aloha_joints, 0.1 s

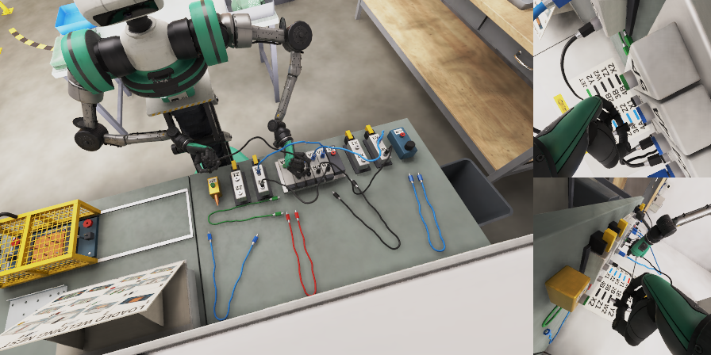R joints 19 36 -81 120 -61 -43 3, 353 54 127, 99 1 -16, 0 100 0, 1, tips 19 34 106, 19 57 107, 7 45 63, -10 43 56, -22 42 51. L joints 9 79 -56 112 -50 -55 48, 447 436 105, 62 75 -24, -77 64 0, 2, tips 18 -35 107, 18 -58 108, 7 -45 62, -11 -43 56, -22 -42 50. Torso joints 354. Base. Camera 888 234 992, -46 3 -89, 25 96 -9
[0.150, 1.384, -0.975, 1.958, -0.874, -0.952, 0.837, 0.02, 0.018, -0.035, 0.107, 0.018, -0.058, 0.108, 0.007, -0.045, 0.062, -0.011, -0.043, 0.056, -0.022, -0.042, 0.050, 0.335, 0.635, -1.409, 2.095, -1.057, -0.748, 0.051, 0.01, 0.019, 0.034, 0.106, 0.019, 0.057, 0.107, 0.007, 0.045, 0.063, -0.010, 0.043, 0.056, -0.022, 0.042, 0.051, 0.354, 0.000, 0.000, 0.000]

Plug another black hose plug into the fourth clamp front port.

[0.150, 1.385, -0.974, 1.959, -0.873, -0.952, 0.838, 0.00, 0.019, -0.042, 0.103, 0.019, -0.052, 0.105, 0.007, -0.045, 0.062, -0.011, -0.043, 0.055, -0.022, -0.042, 0.050, 0.334, 0.636, -1.409, 2.096, -1.058, -0.748, 0.052, 0.00, 0.021, 0.049, 0.098, 0.022, 0.042, 0.098, 0.007, 0.045, 0.063, -0.011, 0.043, 0.056, -0.021, 0.042, 0.051, 0.354, 0.000, 0.000, 0.000]
